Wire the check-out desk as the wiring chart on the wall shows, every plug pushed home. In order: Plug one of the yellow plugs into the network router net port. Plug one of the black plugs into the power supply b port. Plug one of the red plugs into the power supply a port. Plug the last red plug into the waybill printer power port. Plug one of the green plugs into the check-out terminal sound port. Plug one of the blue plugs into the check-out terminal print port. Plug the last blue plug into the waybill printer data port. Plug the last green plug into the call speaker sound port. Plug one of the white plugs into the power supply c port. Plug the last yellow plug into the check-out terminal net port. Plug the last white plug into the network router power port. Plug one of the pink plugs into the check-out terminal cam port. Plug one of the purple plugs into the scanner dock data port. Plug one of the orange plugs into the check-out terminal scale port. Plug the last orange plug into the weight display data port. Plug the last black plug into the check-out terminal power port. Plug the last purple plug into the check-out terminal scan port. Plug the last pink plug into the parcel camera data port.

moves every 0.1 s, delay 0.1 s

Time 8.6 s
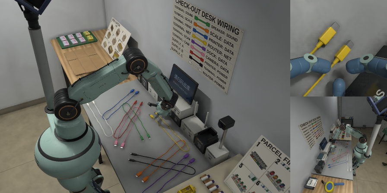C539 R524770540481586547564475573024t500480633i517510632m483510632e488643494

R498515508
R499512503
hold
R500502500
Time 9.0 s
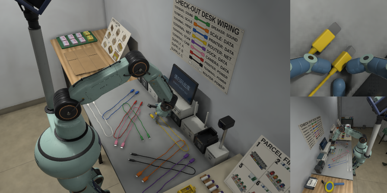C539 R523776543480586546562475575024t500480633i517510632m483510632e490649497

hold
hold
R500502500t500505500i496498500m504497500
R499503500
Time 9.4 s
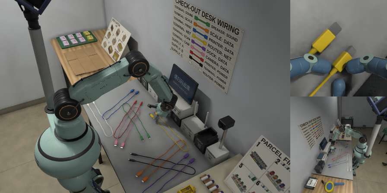C539 R523776543480587546562475575024t500480633i517510632m483510632e490649498

Rt500505500i496498500
R500503500t500505500i496498500m504498500
Rt500504500i496498500m504498500
Rt500499500i500500501m504498500
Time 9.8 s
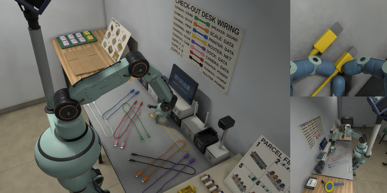C539 R523776543480587546562475575013t500486633i514508632m488507632e490649498

Rm504498500
Rm504498500
Rm504497500
Rm504497500
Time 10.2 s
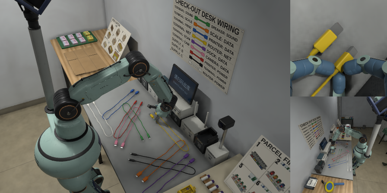C539 R523776543480586546562475574011t500485632i514508632m492505633e490649497

Rt500502499i497499499m502498498
Rt500504498i494498497m504497496
hold
hold
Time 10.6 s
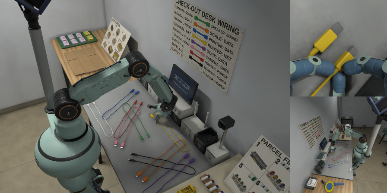C539 R523776543480586546562475574009t500485632i513507631m493505633e490649497

R499498501
R499495501
R499491500t500503499m504497497
R500488500t500504498i498499499m505496496
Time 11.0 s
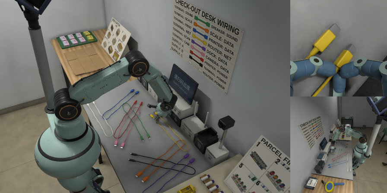C539 R523775543480587546562475574005t500487632i509506630m494504632e490648497

R500487500i497498499m506496496
R500487500t500504498
R500487499m506495495
R500491499t500505498
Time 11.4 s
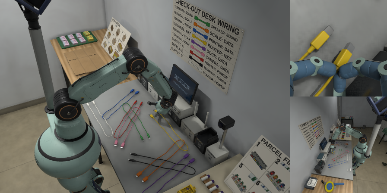C539 R523769543480586546562475574003t500488632i508505630m494505633e488644497

R500495500
hold
hold
Ri497498499m507494495
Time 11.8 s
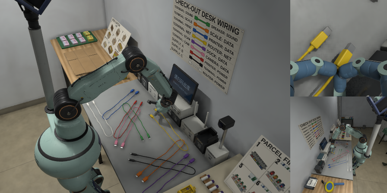C539 R523767543480586546562475574003t500488632i508505630m494505633e487642496

R500498500
R500490499498502499500
R500481498496504498500
R501476493494507497500
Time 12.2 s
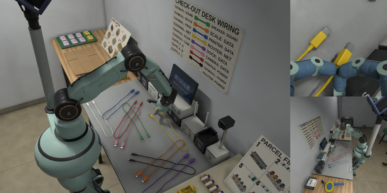C539 R523764543482588545563476574003t500488633i508504630m495505634e486640496

R503476487493510496500
R505478482492513496500
R505480480491515496500
R505483480492516496500t500506496i495498497m508494493
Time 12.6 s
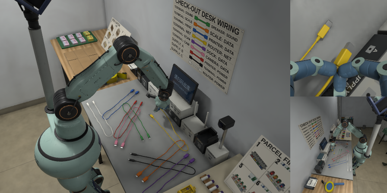C539 R525754536494593537574479564003t500488633i508504630m495505634e479629494

R505486480493516495500t500507496m509493492
R505490479493515495500t500508495i494497496m510493491
R506492479494516495500t500507496i495498497m509493492
R506493479495517495500t500506496m508493493
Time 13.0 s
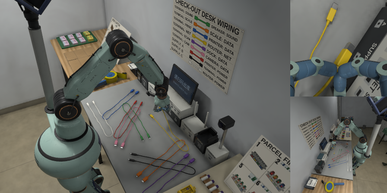C539 R527748527508596527586479547002t500489633i508504630m495505634e472620491

R505495479496517495500t500505497i496499498m507493494
R505497479497517495500
R506498478498517494500t500506496m508493493
R506499478499517494500t500506497
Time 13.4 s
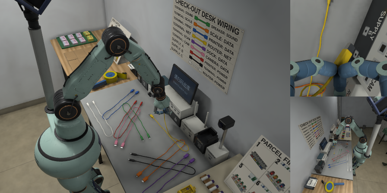C539 R530746517522596519593474524002t500489633i508504631m495505634e469616489

R505500478500517494500
R505501477501517494500
R505502477502516495500
R506503478503516495500
